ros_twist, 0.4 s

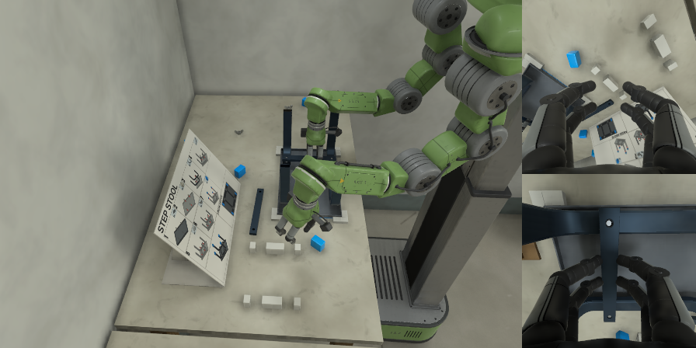R 411 -99 913, 0 0 -100, -3 100 0, 17, tips 19 -16 147, 18 18 146, -18 17 146, -18 -16 146. L 472 328 1031, 13 -12 -98, 67 74 0, 37, tips 18 27 146, 18 -27 146, -18 -27 146, -18 27 146. Base. Camera 477 947 1874, 9 -70 -71, -99 -9 -4

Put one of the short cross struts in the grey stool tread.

right_twist: {linear: {x: -0.001, y: 0.000, z: -0.024}, angular: {x: 0.00, y: 0.00, z: 0.00}}
right_gripper: {position: 0.003}
right_thumb: {thumb_x: 0.000, thumb_y: 0.000, thumb_z: 0.000}
right_index: {index_x: 0.000, index_y: 0.000, index_z: 0.000}
right_middle: {middle_x: 0.000, middle_y: 0.000, middle_z: 0.000}
right_ring: {ring_x: 0.000, ring_y: 0.000, ring_z: 0.000}
left_twist: {linear: {x: 0.000, y: 0.000, z: 0.000}, angular: {x: 0.00, y: 0.00, z: 0.00}}
left_gripper: {position: 0.038}
left_thumb: {thumb_x: 0.000, thumb_y: 0.000, thumb_z: 0.000}
left_index: {index_x: 0.000, index_y: 0.000, index_z: 0.000}
left_middle: {middle_x: 0.000, middle_y: 0.000, middle_z: 0.000}
left_ring: {ring_x: 0.000, ring_y: 0.000, ring_z: 0.000}
cmd_vel: {linear: {x: 0.000, y: 0.000}, angular: {z: 0.000}}
